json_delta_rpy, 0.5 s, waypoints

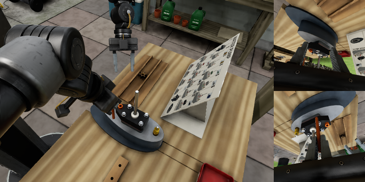R 454 131 1044, 17 40 -90, -92 39 0, 8. L 403 346 980, 27 -57 -78, 91 42 0, 54. Base. Camera 602 -128 1468, -18 61 -77, 94 34 5

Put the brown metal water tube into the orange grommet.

{"right": {"position": {"x": -5.3, "y": 68.0, "z": -9.0}, "rotation": {"roll": 0.2, "pitch": -0.2, "yaw": -0.1}, "grip": 0.00}, "left": {"position": {"x": -0.2, "y": -0.4, "z": -0.1}}}
